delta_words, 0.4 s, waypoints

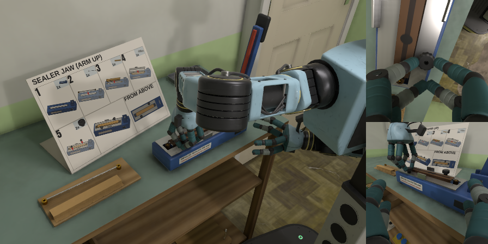R 260 665 802, -98 1 18, 18 -1 98, 112, tips 19 -66 131, 19 66 131, -19 66 131, -19 -66 131. L 32 672 758, 0 100 0, 80 0 -60, 19, tips 18 16 130, 19 -19 131, -19 -6 126, -19 6 127. Base. Camera 757, 2 62 79, 100 -4 0

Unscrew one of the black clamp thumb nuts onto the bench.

R right 0t500500500i500500500m500500500r500500500 L right 10 near 3 ccw 36 close 15t500486495i500522491m500508496r500493496 B500500500
